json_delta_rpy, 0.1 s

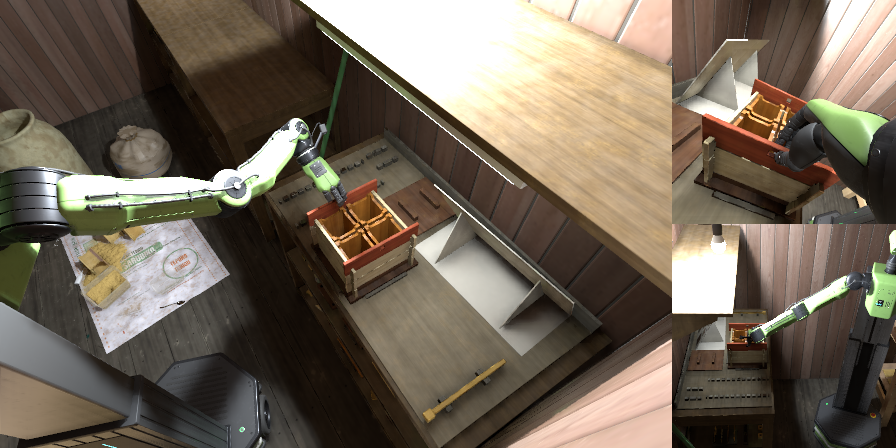R 305 -694 202, -9 -25 -96, -94 -30 17, 5, tips 15 37 124, 23 57 125, 6 57 125, -10 38 58. Base. Camera -428 -614 1054, 60 -5 -80, -18 -98 -8

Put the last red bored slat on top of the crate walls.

{"arm": {"position": {"x": 0.1, "y": -0.1, "z": 0.5}, "grip": 0.04, "thumb": {"thumb_x": -0.5, "thumb_y": -2.6, "thumb_z": 1.0}, "index": {"index_x": 0.0, "index_y": 2.0, "index_z": 0.5}, "middle": {"middle_x": 0.0, "middle_y": 2.0, "middle_z": 0.5}}}
